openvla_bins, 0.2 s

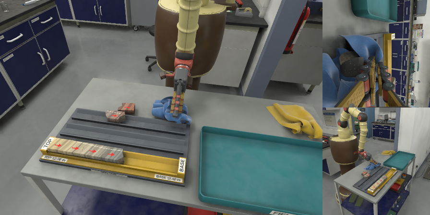R 55 23 756, -17 90 -39, -5 -41 -91, 2. Base. Camera 583, 3 -74 -67

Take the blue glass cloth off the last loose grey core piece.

127 129 126 128 128 128 0 128 128 128
